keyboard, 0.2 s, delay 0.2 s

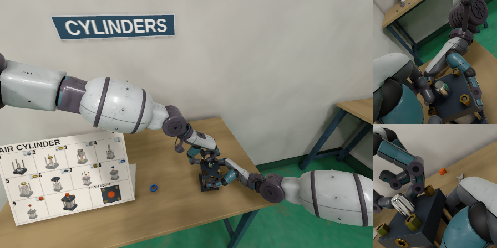R 98 610 414, -90 42 -7, -9 -2 100, 49, tips 24 17 153, 30 86 154, 7 88 152. L 69 540 434, 0 100 -1, -97 0 -26, 11, tips 24 -36 133, 26 -82 136, 9 -54 93. Base. Camera 1506, 0 61 79, 100 0 0

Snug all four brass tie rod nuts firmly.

R> x15 L> d1 r13 s3 e3 x1
